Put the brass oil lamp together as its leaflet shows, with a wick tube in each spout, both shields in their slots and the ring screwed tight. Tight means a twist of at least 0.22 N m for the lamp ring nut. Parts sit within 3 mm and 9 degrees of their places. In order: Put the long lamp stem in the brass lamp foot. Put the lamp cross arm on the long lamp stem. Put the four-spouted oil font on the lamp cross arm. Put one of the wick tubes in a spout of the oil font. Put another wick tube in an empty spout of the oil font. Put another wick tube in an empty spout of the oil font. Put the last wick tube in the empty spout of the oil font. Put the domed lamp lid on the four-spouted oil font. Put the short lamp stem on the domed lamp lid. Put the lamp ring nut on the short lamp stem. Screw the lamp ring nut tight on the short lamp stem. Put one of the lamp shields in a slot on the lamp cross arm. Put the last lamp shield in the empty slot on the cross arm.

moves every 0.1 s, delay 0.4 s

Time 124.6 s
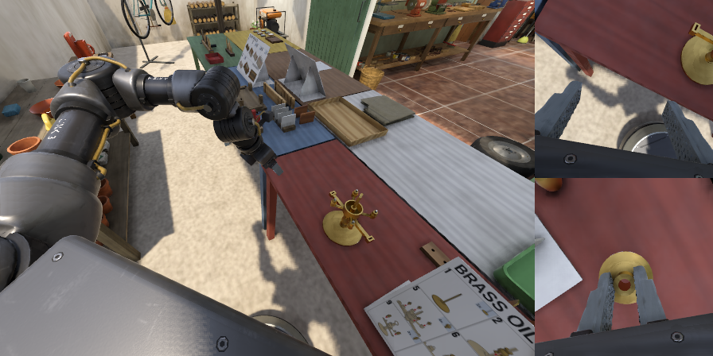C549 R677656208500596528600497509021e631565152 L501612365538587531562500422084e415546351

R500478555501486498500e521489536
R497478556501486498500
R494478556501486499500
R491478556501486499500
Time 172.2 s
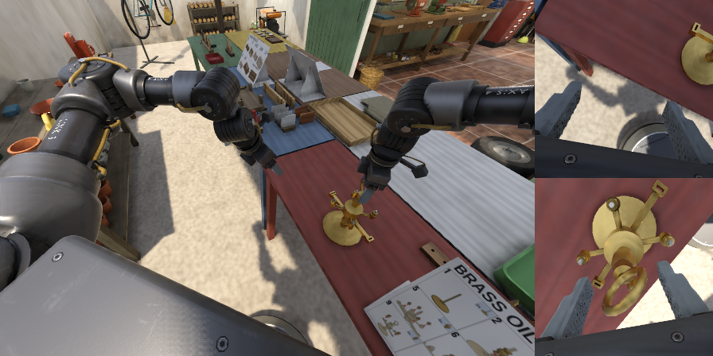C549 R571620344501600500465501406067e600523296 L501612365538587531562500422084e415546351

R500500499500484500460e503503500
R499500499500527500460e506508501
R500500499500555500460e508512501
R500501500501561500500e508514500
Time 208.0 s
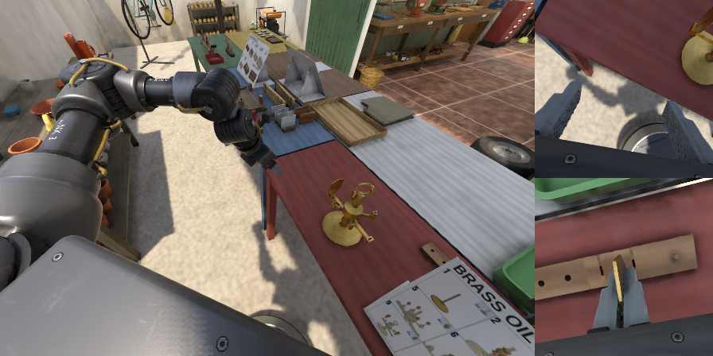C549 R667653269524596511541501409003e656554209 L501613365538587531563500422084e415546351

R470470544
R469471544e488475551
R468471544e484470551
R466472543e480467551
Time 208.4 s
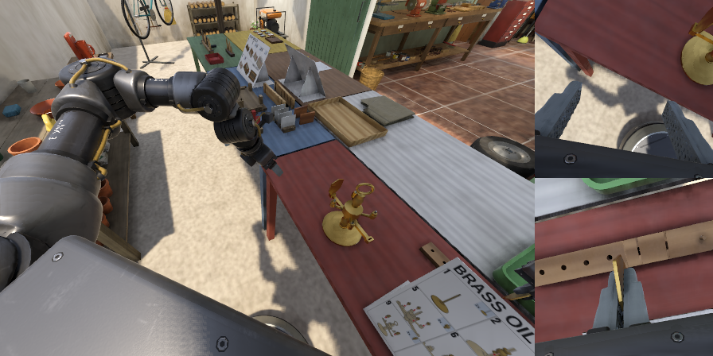C549 R657641282524596511541500409003e656549222 L501613365538587531563500422084e415546351

R463475540e477470548
R458481536e475476547
R454488531500499500500e472480545
R448494526e470482544
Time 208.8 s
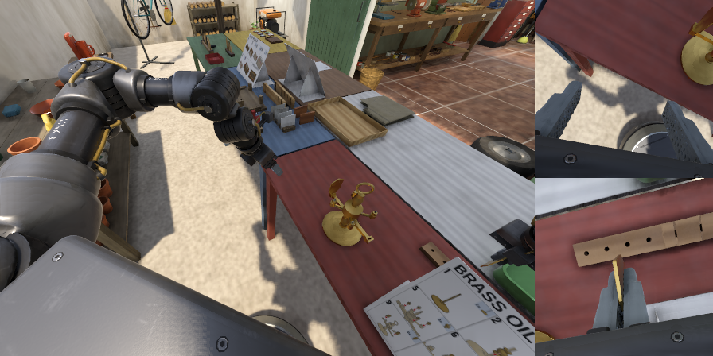C549 R645629300524596511541500409003e651540241 L501612365538587531563500422084e414546351

R444501519e468488543
R442508514e469497542
R443513510e469505540
R443515507e467507539
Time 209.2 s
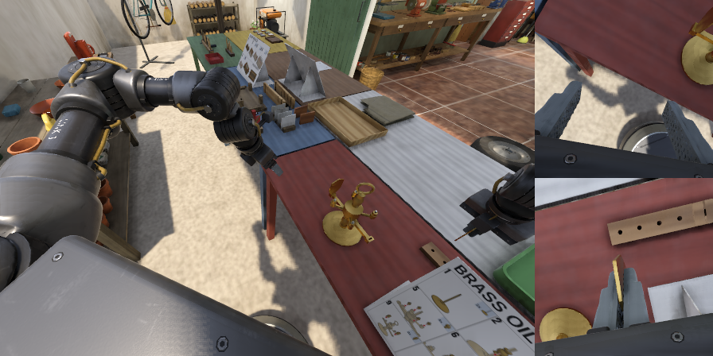C549 R630621314524596511541500409003e642530260 L501612365538587531563500422084e415546351

R444517505e460501538
R445518504e458501536
R450520504e460507533
R458522503
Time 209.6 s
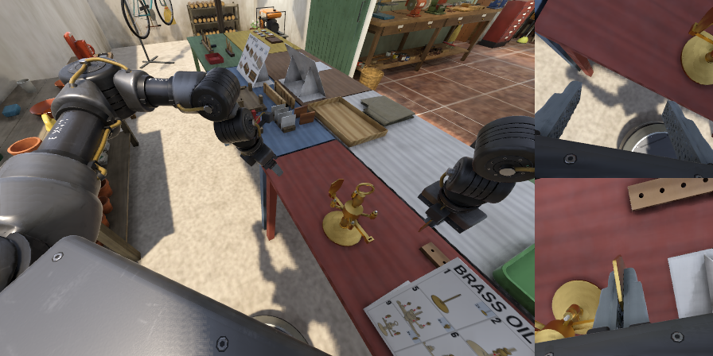C549 R608624320524596511542500409003e630528276 L501613365538587531562500422084e415546351

R470523503
R484516501
hold
hold
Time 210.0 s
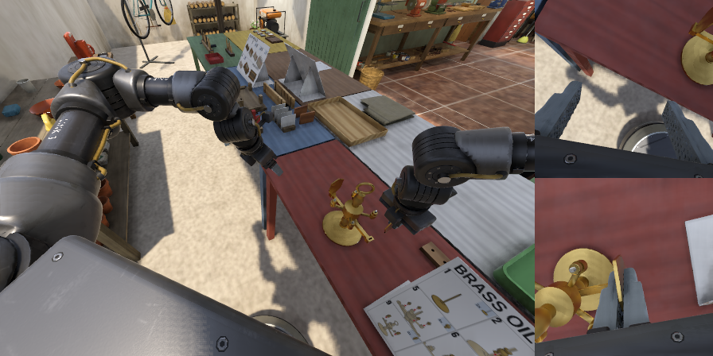C549 R587631322524596511542500409003e614530290 L501612365538587531563500422084e415546351

hold
R499499500
R500499500
R502499499
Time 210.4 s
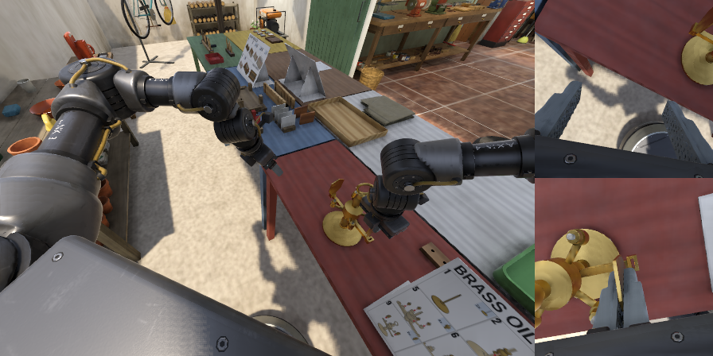C549 R579638322524596511542500409003e607535295 L501613365538587531563500422084e415546351

R504499498500501500500
R504500498
R504500498500501500500
R504499498500501500500
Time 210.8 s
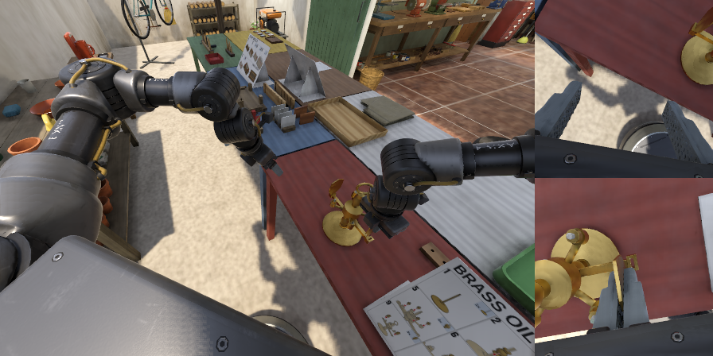C549 R579637322524596511542500409003e608535296 L501613365538587531563500422084e415546351

R503500498
R502503499
R500505499
R500506500
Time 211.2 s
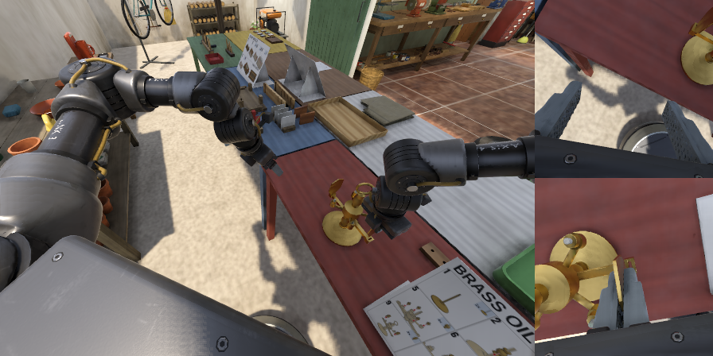C549 R580637322524596511541500409003e609535295 L501613365538587531563500422084e415546351

R500505500
R500506500
R500505499
R500500500
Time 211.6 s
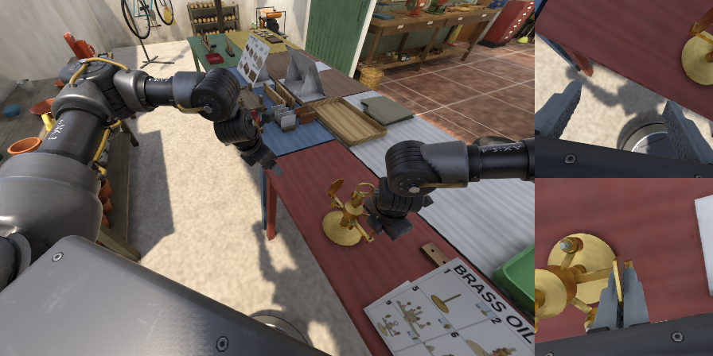C549 R581638321524596511540500408003e610536295 L501613365538587531563500422084e415546351

hold
R500500500
hold
hold
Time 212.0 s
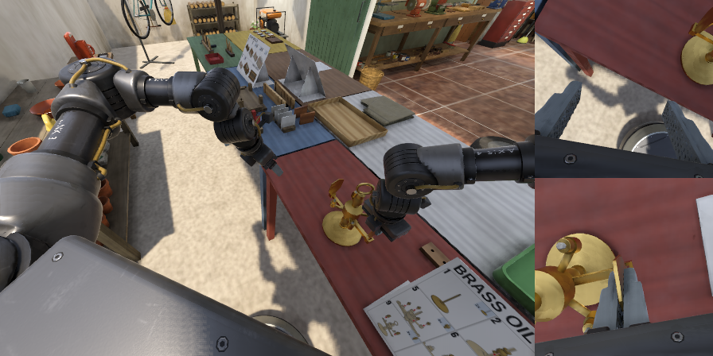C549 R581640321524596511540500408003e609537295 L501613365538587531563500422084e415546351

hold
hold
R501500499
R502500498499500501500
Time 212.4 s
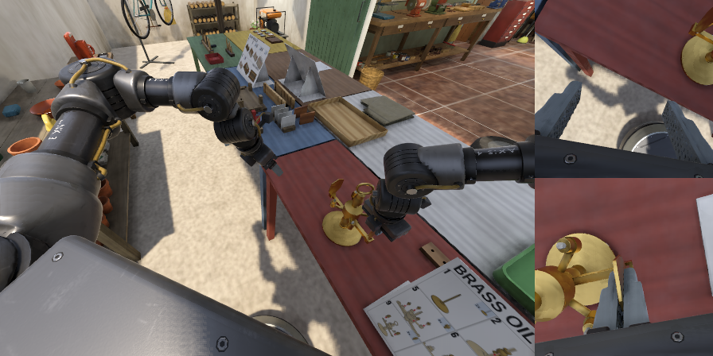C549 R581640321524596511540500408003e609537295 L501613365538587531563500422084e415546351

hold
R500501498
hold
R499500500
R499501501
R500503501
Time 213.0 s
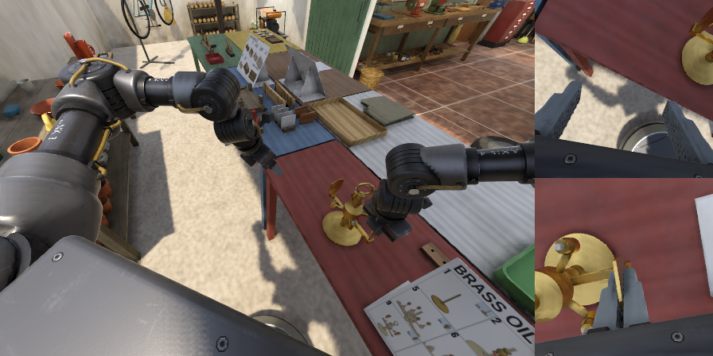C549 R582640321523597510540500408003e611537294 L501613365538587531562500422084e415546351

R500504500
R500504500
R500504500
R500504500
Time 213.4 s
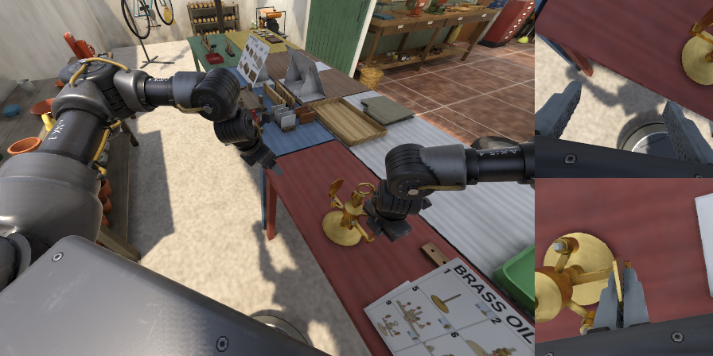C549 R582640321523597510540500408003e610538294 L501613365538587531563500422084e415546351

R500504500
R500505500
hold
R500502500
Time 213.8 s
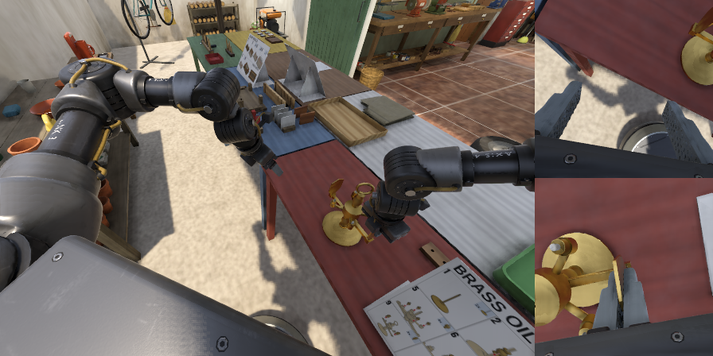C549 R582642321523597510540500408003e610539295 L501613365538587531563500422084e415546351

R500500500
hold
hold
hold
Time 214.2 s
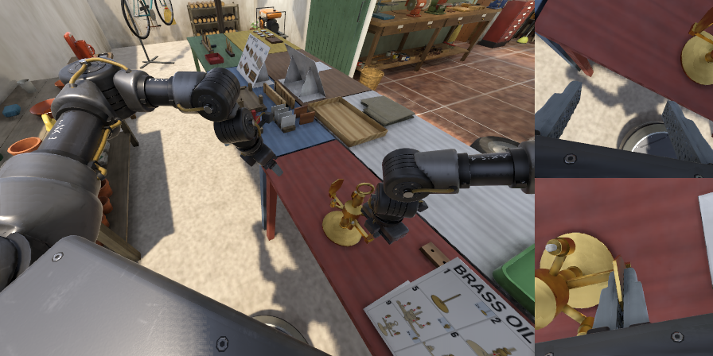C549 R582644321523597510540500408003e610541295 L501613365538587531563500422084e415546351

hold
hold
R500500500500500500524
hold
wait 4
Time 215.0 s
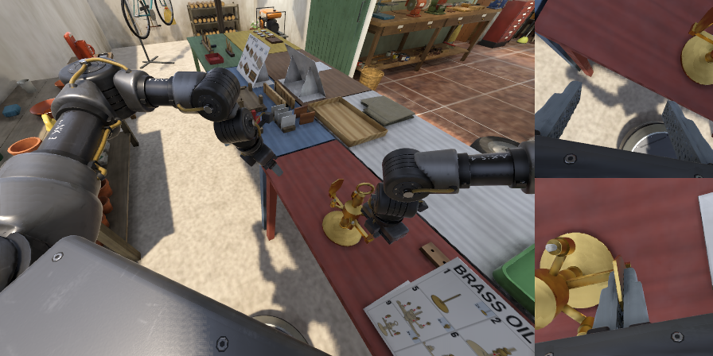C549 R582644321523597510540500408003e610541295 L501613365538587531563500422084e415546351

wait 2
R497490499
R495479498501501500500
R492470496
R491468495e495473497
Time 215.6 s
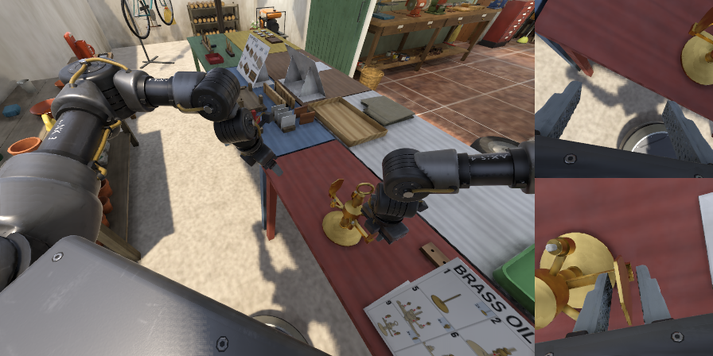C549 R582644321523597510540500408027e610541295 L501613365538587531563500422084e415546351

R491462492501500497500e484458498
R490455490502500495521e477451498
R490447487503500491500e466441496
R490443484504500489540e457436492
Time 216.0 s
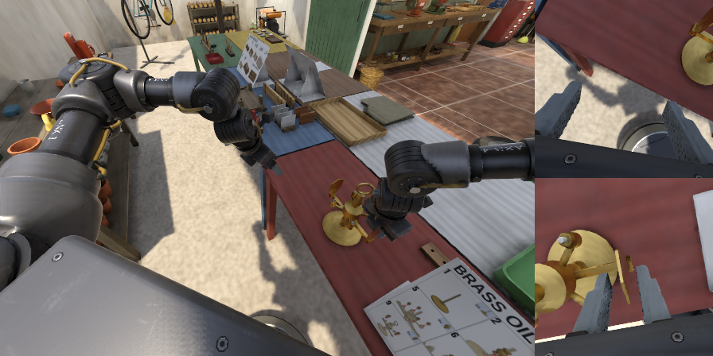C549 R580636320523597511539501408027e610536294 L501613365538587531562500422084e415546351

R491444483505500487500e447432487
R492448484504500488532e452441483
R494455486503500491500e464456482
R495463488502500494500
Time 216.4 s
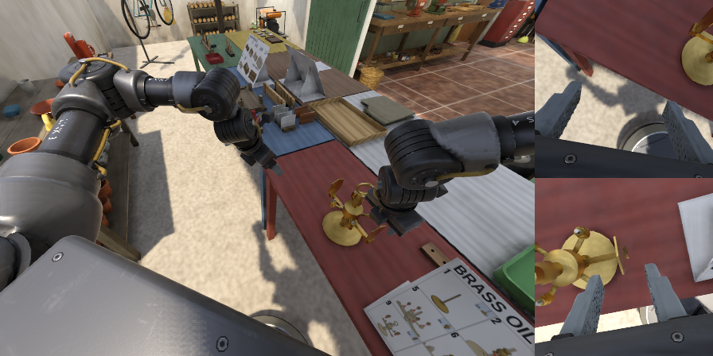C549 R576618316531594514540501408051e602518293 L501612365538587531562500422084e414546351

R498478492501500496500
hold
R500499500
hold
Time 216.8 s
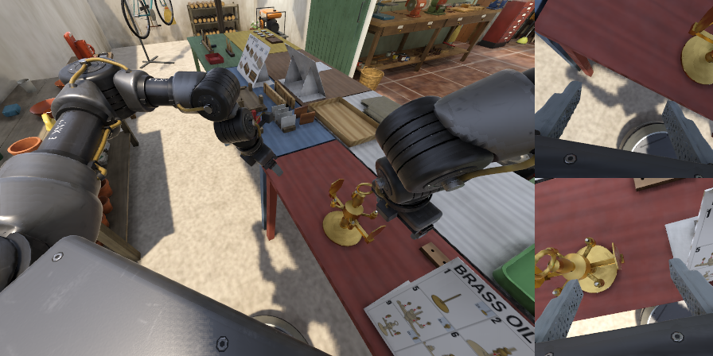C549 R574600311543588519540501408090e585496287 L501612365538587531562500422084e415546351

hold
hold
hold
hold
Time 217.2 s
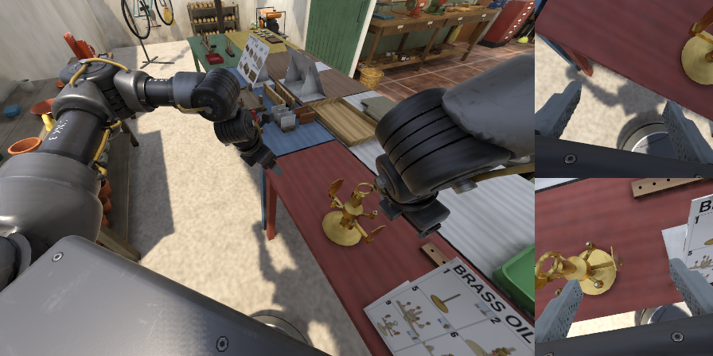C549 R573595309546586520540500408090e581491285 L501613365538587531563500422084e415546351

hold
hold
hold
hold
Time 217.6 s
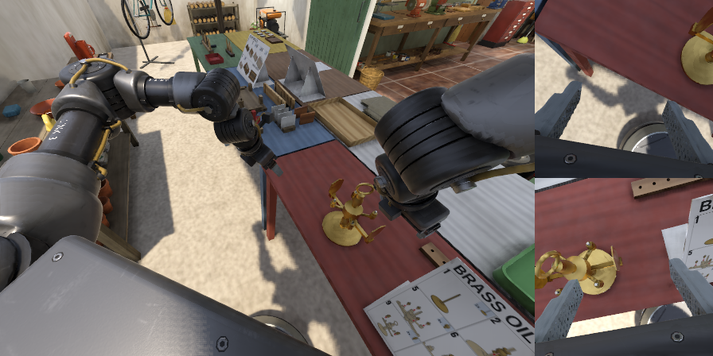C549 R573595309546586520540500408090e581491285 L501613365538587531562500422084e415546351

hold
hold
hold
hold
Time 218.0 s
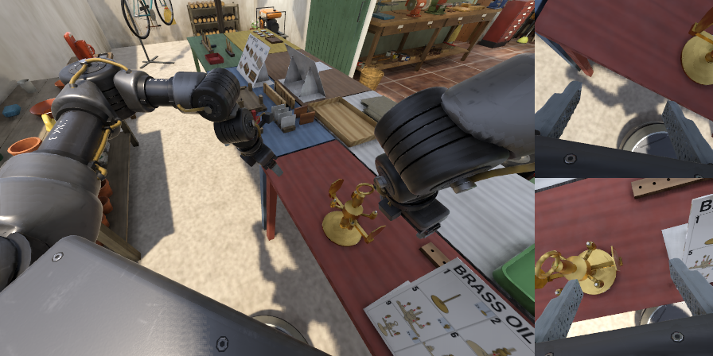C549 R573595309546586520540500408090e581491284 L501613365538587531563500422084e415546351

hold
hold
hold
hold
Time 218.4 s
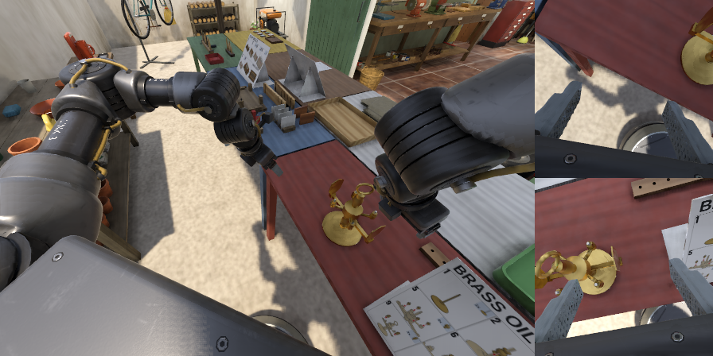C549 R573595309546586520540500408090e581491285 L501613365538587531563500422084e415546351

done
